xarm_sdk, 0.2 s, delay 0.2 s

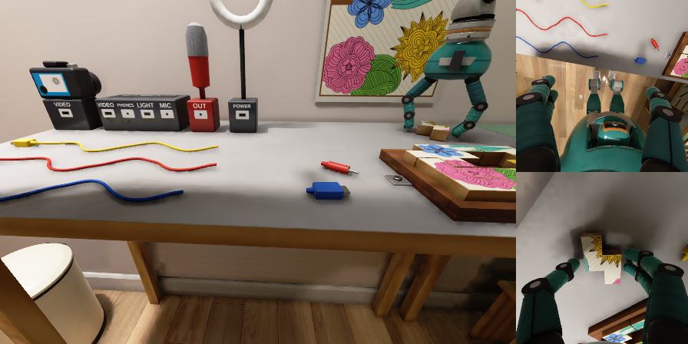R 591 -401 804, 0 -1 -100, -71 -70 0, 65, tips 0 -42 146, 12 40 147, -12 40 147. L 368 49 1020, 0 0 -100, 0 -100 0, 126, tips 0 75 145, 12 -74 147, -12 -74 147. Base. Camera 183 -6 910, 89 -6 -45, -7 -100 0
right.set_servo_cartesian([591.4, -401.4, 803.7, 179.8, -0.4, -45.2])
right.set_gripper_position(435)
right.move_thumb(0.0, -41.5, 145.8)
right.move_index(11.5, 40.3, 147.0)
right.move_middle(-11.5, 40.1, 147.1)
left.set_servo_cartesian([368.5, 48.8, 1019.9, 180.0, 0.0, 0.0])
left.set_gripper_position(850)
left.move_thumb(0.0, 75.1, 145.4)
left.move_index(11.5, -74.1, 146.5)
left.move_middle(-11.5, -74.1, 146.5)
base.move(0.0, 0.0, 0.0)

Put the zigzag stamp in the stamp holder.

right.set_servo_cartesian([589.0, -401.3, 806.2, 179.8, -0.4, -45.2])
right.set_gripper_position(363)
right.move_thumb(0.0, -35.3, 145.8)
right.move_index(11.5, 34.1, 147.0)
right.move_middle(-11.5, 33.9, 147.1)
base.move(0.1, -0.1, 0.0)
